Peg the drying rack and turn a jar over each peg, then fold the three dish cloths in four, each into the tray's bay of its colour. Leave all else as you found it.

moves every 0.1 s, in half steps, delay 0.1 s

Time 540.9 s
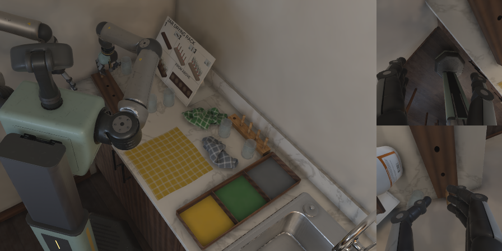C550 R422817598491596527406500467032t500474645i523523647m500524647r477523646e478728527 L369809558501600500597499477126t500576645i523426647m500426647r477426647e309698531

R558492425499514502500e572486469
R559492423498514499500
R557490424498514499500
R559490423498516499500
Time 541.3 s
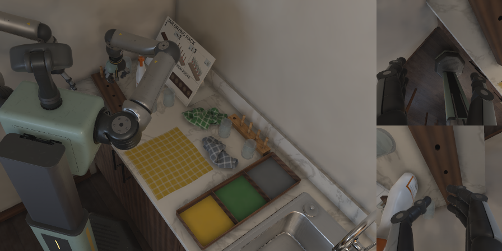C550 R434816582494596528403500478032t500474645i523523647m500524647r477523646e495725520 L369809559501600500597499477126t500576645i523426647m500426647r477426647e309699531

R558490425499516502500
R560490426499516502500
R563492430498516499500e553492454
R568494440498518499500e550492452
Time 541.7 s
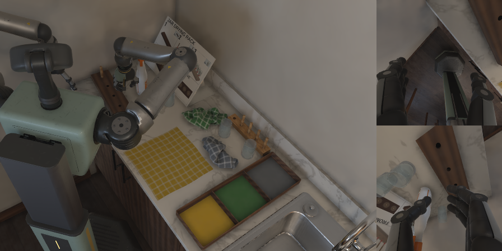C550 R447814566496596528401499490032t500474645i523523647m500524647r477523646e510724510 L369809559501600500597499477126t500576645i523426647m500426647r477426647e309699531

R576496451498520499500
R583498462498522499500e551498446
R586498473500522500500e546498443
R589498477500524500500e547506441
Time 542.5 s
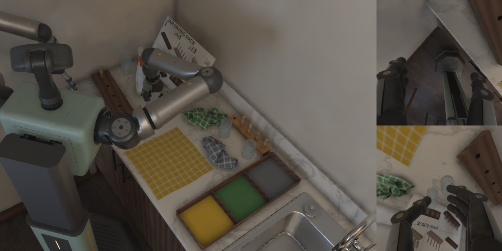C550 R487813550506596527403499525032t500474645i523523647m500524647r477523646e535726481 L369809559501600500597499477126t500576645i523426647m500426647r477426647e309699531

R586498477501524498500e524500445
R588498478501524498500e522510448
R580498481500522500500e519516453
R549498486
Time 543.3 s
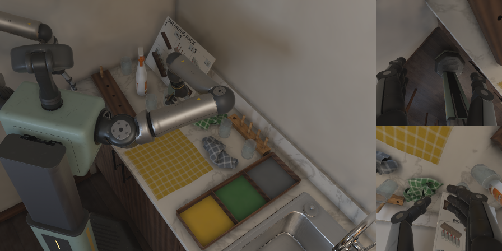C550 R511813544512596525410499544032t500474645i523523647m500524647r477523646e541729467 L370809558501600500597500477126t500576645i523426647m500426647r477426647e309699531

R505498498500502500500
R539498492500510500500
R571500487500516500500
R587504487500518500500
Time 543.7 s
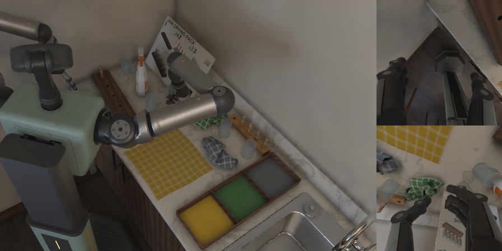C550 R514813544513596524412500547032t500475645i523523647m500524647r477523646e542729466 L369809559501600500597499477126t500576645i523426647m500426647r477426647e309699531

R593506490501518498500
R592506495501516498500e507512476
R589504497500514500500e504508484
R588504499500514500500e503508490
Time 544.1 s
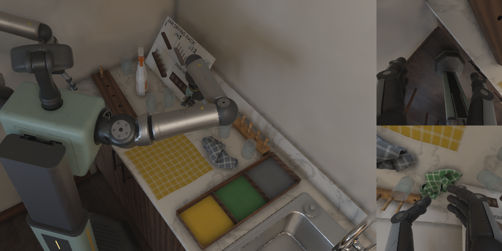C550 R537815542516596522419500559032t500475645i523523647m500524647r477523646e545734457 L370809558501600501597500477126t500576645i523426647m500426647r477426647e309699531

R589506497501514498500e502506492
R591506498501514498500
R586506498501514498500
R589506497501514498500
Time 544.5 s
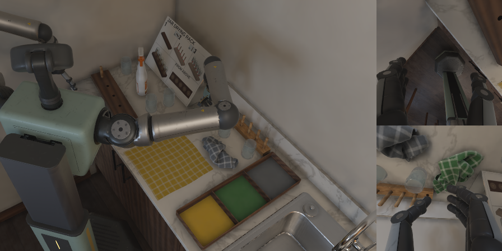C550 R555816542518596521425499566032t500475645i523523647m500524647r477523646e545736455 L369809558501600500597500477126t500576645i523426647m500426647r477426647e309699531

R589504497501514498500
R586504498501514498500
R586508498501514498500
R587518496500514500500
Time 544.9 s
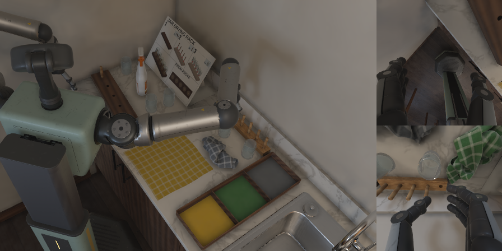C550 R577819542520596518434500575032t500475645i523523647m500524647r477523646e545737459 L370809558501600501597500477126t500576645i523426647m500426647r477426647e309699531

R577528497500512500500
R547536499501508498500
R514540499
R499536497
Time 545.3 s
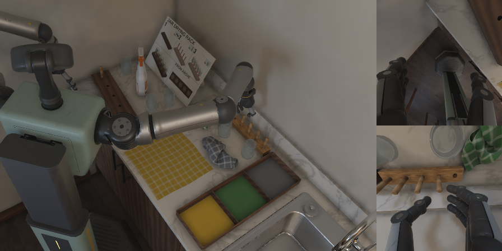C550 R591825541521596517439499579032t500475645i523523647m500524647r477523646e544739465 L370809559501600501597500477126t500576645i523426647m500426647r477426647e309699531

R497528498
R497522498
R497520498
R496516500
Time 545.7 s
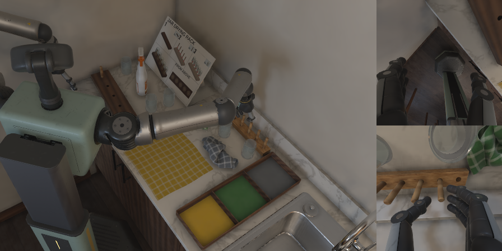C550 R592832541522596517439500580032t500475645i523523647m500524647r477523646e544742465 L369809558501600501597500477126t500576645i523426647m500426647r477426647e309699531

R497510498
R497504498
R497502498
hold
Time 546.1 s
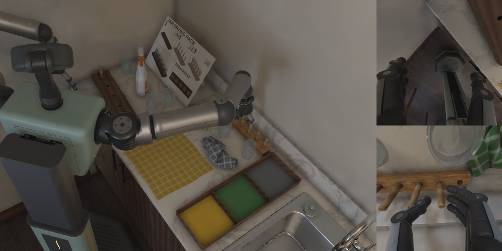C550 R591835541522596517439500580032t500475645i523523647m500524647r477523646e544743466 L370809559501600500597500477126t500576645i523426647m500426647r477426647e309699531

hold
hold
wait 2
R496496500
R493496501
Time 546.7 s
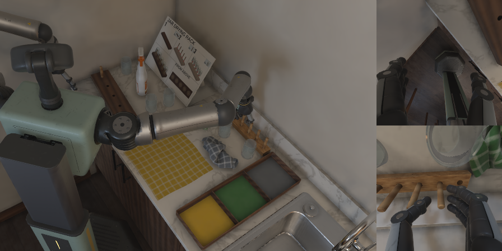C550 R591835541522596517439500580032t500475645i523523647m500524647r477523646e544743466 L370809558501600500597500477126t500576645i523426647m500426647r477426647e309699531

hold
hold
Rm500499500
Rt500504500i500496500m500495500r500496500
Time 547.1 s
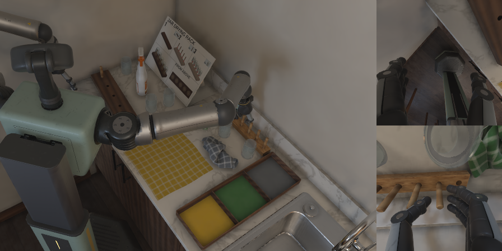C550 R591835542522596517439500580032t500475645i523523647m500524647r477523646e544743466 L369809558501600500597500477126t500576645i523426647m500426647r477426647e309699531

Ri500495500
Rt500504500m500495500r500495500
Rt500504500i500495500m500494500r500495500
Rt500504500i500495500m500495500r500495500
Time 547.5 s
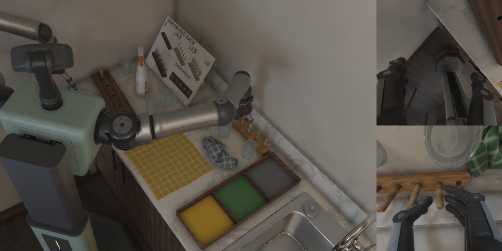C550 R591835542522596517439500580023t500478645i523519647m500519647r477519646e544743466 L370809558501600500597500477126t500576645i523426647m500426647r477426647e309699531

Rt500504500i500495500m500494500r500495500
Rt500504500i500495500m500494500r500495500
Rt500504500i500495500m500494500r500495500
Rt500504500i500495500m500494500r500495500
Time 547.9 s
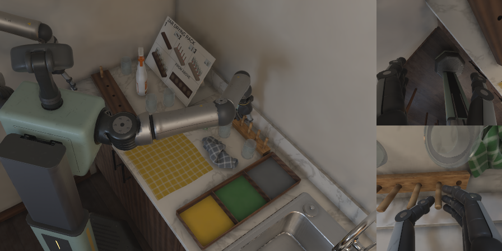C550 R591835542522596517439500580013t500482645i523513647m500512647r477513646e544743466 L370809558501600500597500477126t500576645i523426647m500426647r477426647e309699531

Rt500499500i500495500m500499499r500495500
Ri500495500r500495500
Ri500495500r500495500
Rt500501500i500499500m500498500r500500499
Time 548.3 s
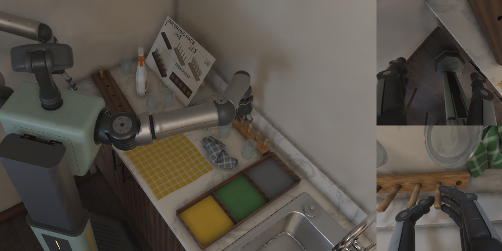C550 R591835542522596517439500580013t500482645i523508647m500512647r477508647e544743466 L369809558501600500597500477126t500576645i523426647m500426647r477426647e309699531

Rt500505498i500499499m500497499r500500499
Rt500508498i500499499m500495499r500499499
Rt500510497i500498498m500494498r500497499
Rt500508497i500498499
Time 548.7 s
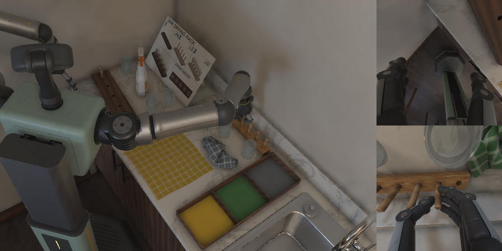C550 R591835542522596517439500580010t500484644i523506646m500512647r477506645e544743466 L369809558501600500597500477126t500576645i523426647m500426647r477426647e309699531

Ri500498499m500492497
Rt500506498
Rm500491497
hold
R498494499
R498490499
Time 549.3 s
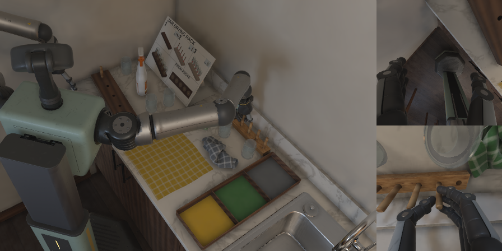C550 R591835542522596517439500580010t500485644i523504645m500512647r477504645e544743466 L369809558501600500597500477126t500576645i523426647m500426647r477426647e309699531

R497484498
R497478496
R497470496
R497462498
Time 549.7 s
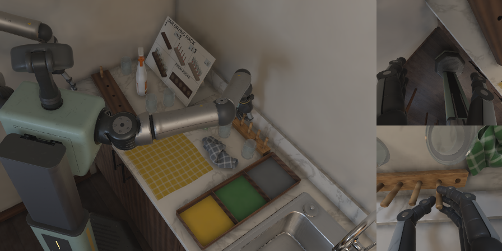C550 R591831542522596517439499580010t500485644i523504645m500512647r477504645e544742465 L370809558501600500597500477126t500576645i523426647m500426647r477426647e309699531

R495444497
R493420496
R476416493498498499500
R453424494498494499500i500499500m500490496r500499500
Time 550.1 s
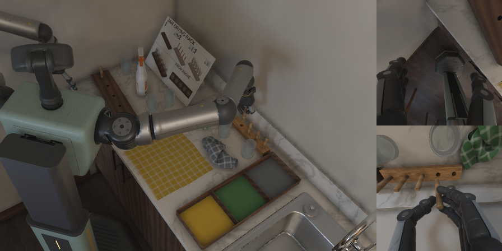C550 R590819541522596517439499579009t500486644i523504645m500513648r477504645e544738463 L370809559501600500597500477126t500576645i523426647m500426647r477426647e309699531

R430448498500490500500
R416474499500488500500e502490480
R410492500498486499500
R406496500498486499500
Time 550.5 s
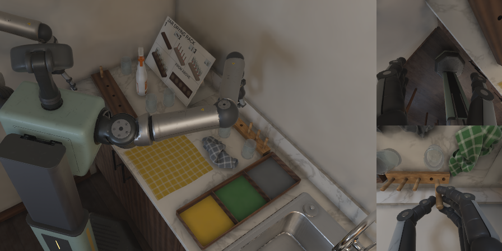C550 R574810541521596519433500574009t500486644i523503645m500513648r477504645e545735457 L369808558501600500597500477126t500576645i523426647m500426647r477426647e309699531

R406498500499486502500
R405496502499486502500
R408496501499486502500
R405496502502486501500e497490510
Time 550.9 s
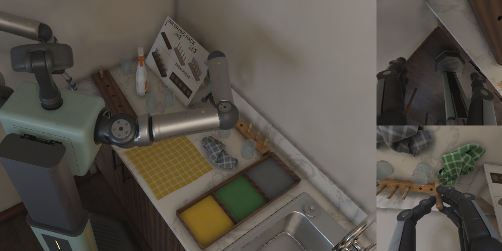C550 R554809542519596520425501567009t500486644i523503645m500512648r477504645e545736456 L370809558501600500597500477126t500576645i523426647m500426647r477426647e309699531

R406496500500486500500e496484511
R406494500499486502500
R408496501499486502500
R407498503499484502500e491474529
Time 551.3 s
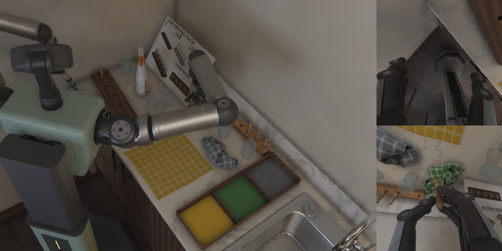C550 R534809542516596522419500558009t500486644i523503645m500512648r477503645e544733458 L369809558501600500597500477126t500576645i523426647m500426647r477426647e309699531

R408498504500482500500e486466533
R409496506500482500500e485470540
R435498505499488502500e489484533
R472500500m500489496
